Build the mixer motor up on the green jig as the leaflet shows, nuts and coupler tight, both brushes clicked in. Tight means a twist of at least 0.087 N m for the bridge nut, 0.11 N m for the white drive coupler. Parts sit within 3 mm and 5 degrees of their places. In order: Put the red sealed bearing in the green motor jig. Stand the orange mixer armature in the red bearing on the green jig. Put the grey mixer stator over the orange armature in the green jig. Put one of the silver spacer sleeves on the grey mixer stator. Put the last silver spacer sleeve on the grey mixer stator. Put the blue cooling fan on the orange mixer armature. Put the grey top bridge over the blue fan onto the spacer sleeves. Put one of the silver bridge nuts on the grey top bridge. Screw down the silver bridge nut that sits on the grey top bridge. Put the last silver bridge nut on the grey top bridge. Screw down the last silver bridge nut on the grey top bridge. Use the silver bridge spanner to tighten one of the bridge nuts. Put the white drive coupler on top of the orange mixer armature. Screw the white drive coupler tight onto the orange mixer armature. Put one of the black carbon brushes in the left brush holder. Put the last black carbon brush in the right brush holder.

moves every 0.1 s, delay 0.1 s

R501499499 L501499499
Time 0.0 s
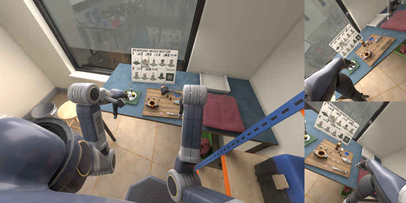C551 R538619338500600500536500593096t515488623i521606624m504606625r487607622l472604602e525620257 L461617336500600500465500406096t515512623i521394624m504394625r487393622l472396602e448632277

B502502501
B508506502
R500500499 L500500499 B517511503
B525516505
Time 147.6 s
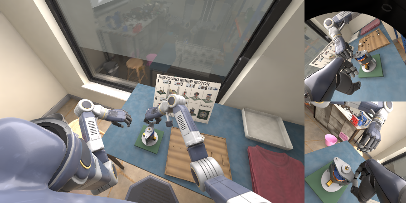C551 R499657335500600500401500511000t517536605i519556608m506545572r490541564l478540557e547621264 L460652329521598503403521488019t515470625i521436625m504435626r488435622l472433609e451634264

Rt501497500i499505500
Rt499497500i500504499
Rt495499500i504502500
Rt491501500i508498500
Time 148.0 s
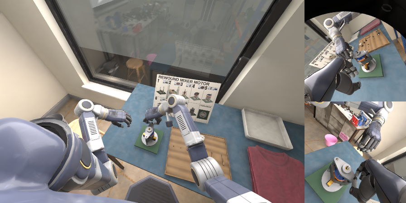C551 R499658335500600500401500511004t518533605i518561608m506545572r490541564l478540557e547621264 L460652329521598503403521488019t515470625i521436625m504435626r488435622l472433609e451634264

Rt489502500i509496500
Rt493503500i506495500
Rt499504500i501495499
Rt504506499i497493498
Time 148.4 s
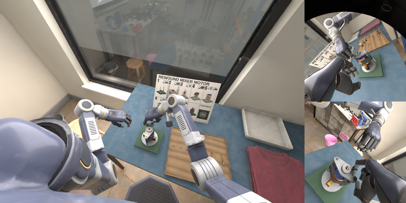C551 R499658335500600500401500511000t507536605i528557608m506545572r490541564l478540557e547621264 L459652329521598503403521488019t515470625i521436625m504435626r488435622l472433609e451634264

Rt505507499i495493498
Rt505504499
Ri497497499
Rt505503498
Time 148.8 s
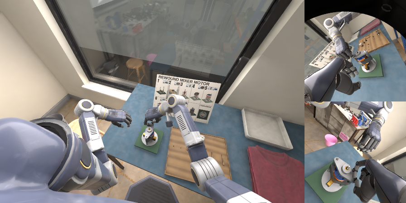C551 R499657335500600500401500511000t510539606i525553608m506545572r490541564l478540557e547621264 L459652329521598503403521488019t515470625i521436625m504435626r488435622l472433609e451634264

Rt505503498i497498498
Rt506503498
Rt506503497i497497497
Rt506503497i497497497
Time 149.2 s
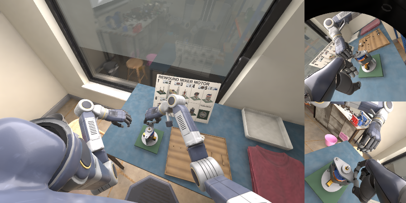C551 R499657335500600500401500511000t514537606i522555608m506545572r490541564l478540557e547621264 L460652329521598503403521488019t515470625i521436625m504435626r488435622l472433609e451634264

Ri498496498
Rt504504497
Rt502499500i499502500
Rt502497500i499504500
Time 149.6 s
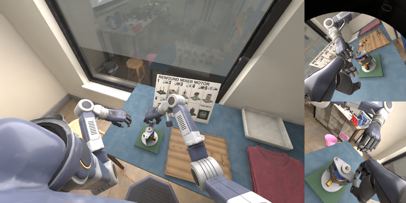C551 R499657335500600500401500511000t518536605i519557608m506545572r490541564l478540557e547621264 L460652329521598503403521488019t515470625i521436625m504435626r488435622l472433609e451634264

Rt501497500i499505499
Rt497498500i502503500
Rt492500500i507500500
Rt489501500i510497500
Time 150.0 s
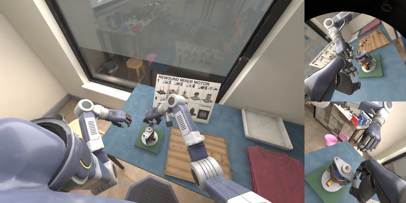C551 R499658335500600500401500511004t517534605i519561608m506545572r490541564l478540557e547621264 L460652329521598503403521488019t515470625i521436625m504435626r488435622l472433609e451634264

Rt490502500i507496500
Rt496503500i503495499
Rt502505500i498494499
Rt505507499i496493498
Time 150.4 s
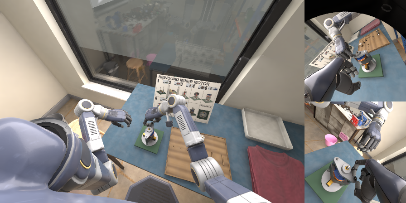C551 R499658335500600500401500511000t507536605i528556608m506545572r490541564l478540557e547621264 L459652329521598503403521488019t515470625i521436625m504435626r488435622l472433609e451634264

Rt506505499
Ri497496499
hold
Rt505503498i497497498
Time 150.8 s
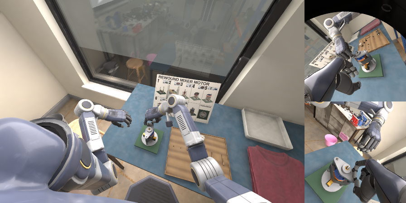C551 R499658335500600500401500511000t511539606i525553608m506545572r490541564l478540557e547621264 L459652329521598503403521488019t515470625i521436625m504435626r488435622l472433609e451634264

Rt505503498i496498498
Rt506503498
Rt506503497i496497498
Rt506504497
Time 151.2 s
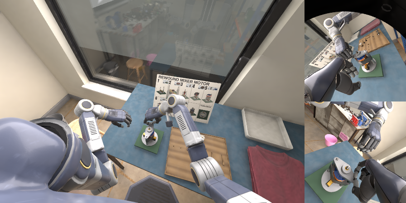C551 R499657335500600500401500511000t514537606i521556608m506545572r490541564l478540557e547621264 L460652329521598503403521488019t515470625i521436625m504435626r488435622l472433609e451634264

hold
Rt502499500i499501500
Rt501498500i499504500
Rt501497499i499505499
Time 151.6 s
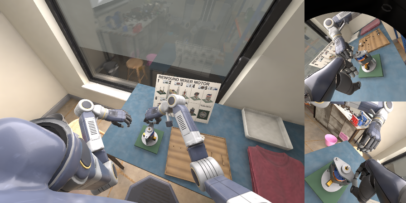C551 R499657335500600500401500511000t518536605i518557609m506545572r490541564l478540557e547621264 L460652329521598503403521488019t515470625i521436625m504435626r488435622l472433609e451634264

Rt499497499i501504499
Rt494499500i505501500
Rt490501500i509498500
Rt490502501i509496500
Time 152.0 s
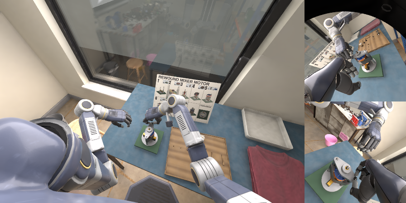C551 R499658335500600500401500511004t515534605i521561608m506545572r490541564l478540557e547621264 L459652329521598503403521488019t515470625i521436625m504435626r488435622l472433609e451634264

Rt494503500i505495500
Rt500505500i500494499
Rt504507499i496493498
Rt505507499i495493498
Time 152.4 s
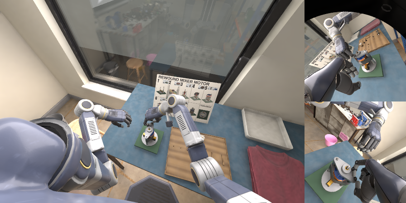C551 R499658335500600500401500511000t508538605i527555608m506545572r490541564l478540557e547621264 L459652329521598503403521488019t515470625i521436625m504435626r488435622l472433609e451634264

Rt505503499i497496499
hold
Rt505502498i497497498
Rt506503498
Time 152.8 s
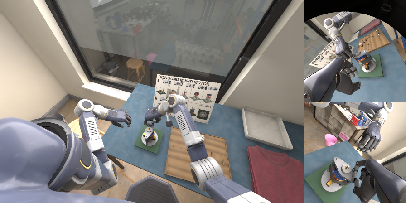C551 R499657335500600500401500511000t510538606i525554608m506545572r490541564l478540557e547621264 L459652329521598503403521488019t515470625i521436625m504435626r488435622l472433609e451634264

Rt506503498i496497498
Rt507504497i497497497
Rt506504497i497497497
Rt505504497
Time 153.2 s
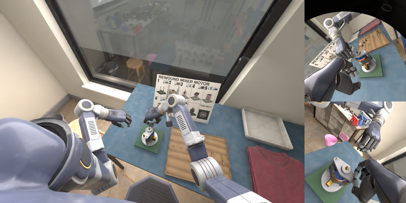C551 R499657335500600500401500511000t515537606i521556608m506545572r490541564l478540557e547621264 L460652329521598503403521488019t515470625i521436625m504435626r488435622l472433609e451634264

Rt504504498i499496498
Rt502498500i499502500
Rt502497500i499505499
Rt500496500
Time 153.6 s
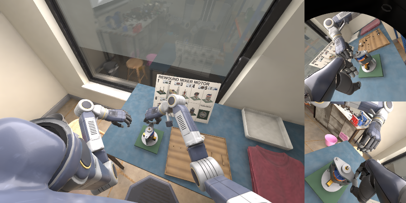C551 R499657335500600500401500511000t518536605i518558608m506545572r490541564l478540557e547621264 L460652329521598503403521488019t515470625i521436625m504435626r488435622l472433609e451634264

Rt496498500i503503500
Rt492500500i508499500
Rt489502500i510496500
Rt492503500i507495500
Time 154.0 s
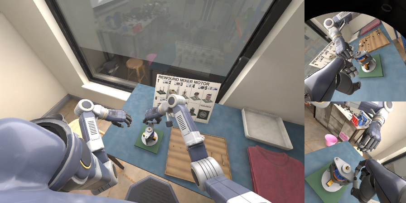C551 R499658335500600500401500511004t513534605i523561608m506545572r490541564l478540557e547621264 L459652329521598503403521488019t515470625i521436625m504435626r488435622l472433609e451634264

Rt497504500i501495500
Rt503506500i497494499
Rt505507499i495493498
Rt505504499
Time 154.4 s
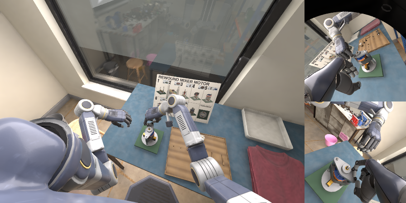C551 R499658335500600500401500511000t509539605i526554607m506545572r490541564l478540557e547621264 L459652329521598503403521488019t515470625i521436625m504435626r488435622l472433609e451634264

hold
Rt505503499i497497498
Rt506503498
Rt506503498i497497498
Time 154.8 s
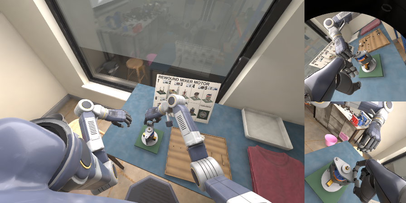C551 R499657335500600500401500511000t511538606i524554608m506545572r490541564l478540557e547621264 L459652329521598503403521488019t515470625i521436625m504435626r488435622l472433609e451634264

Rt507503497i497497497
Ri497496497
Rt506504497
Ri499496498
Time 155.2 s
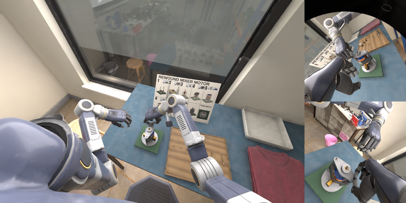C551 R499658335500600500401500511000t516537605i520556608m506545572r490541564l478540557e547621264 L460652329521598503403521488019t515470625i521436625m504435626r488435622l472433609e451634264

Rt502498500i499501499
Rt502497500i499504499
Ri499505499
Rt498498500i502503500
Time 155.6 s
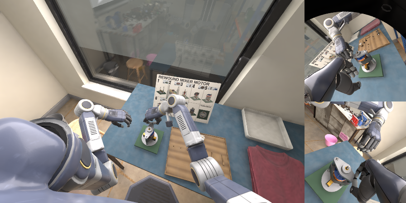C551 R499658335500600500401500511002t519535605i518559608m506545572r490541564l478540557e547621264 L460652329521598503403521488019t515470625i521436625m504435626r488435622l472433609e451634264

Rt493499500i506501500
Rt489501500i509497500
Rt490502500i508496500
Rt495504500i504495500
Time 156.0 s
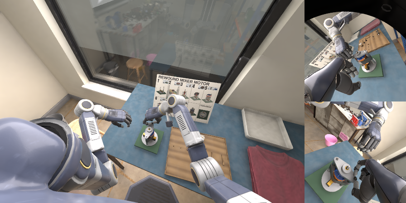C551 R499658335500600500401500511003t511534605i526560608m506545572r490541564l478540557e547621264 L459652329521598503403521488019t515470625i521436625m504435626r488435622l472433609e451634264

Rt501505500i499494499
Rt505507499i496493498
Rt506505499i496494498
hold
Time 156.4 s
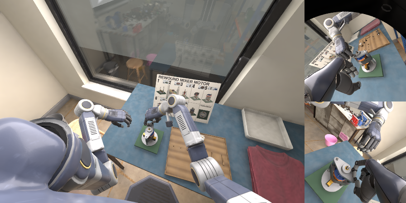C551 R499657335500600500401500511000t509539605i526554607m506545572r490541564l478540557e547621264 L459652329521598503403521488019t515470625i521436625m504435626r488435622l472433609e451634264

Ri497496498
Rt505503498i496496498
Rt506503498
Rt506503497i495497497
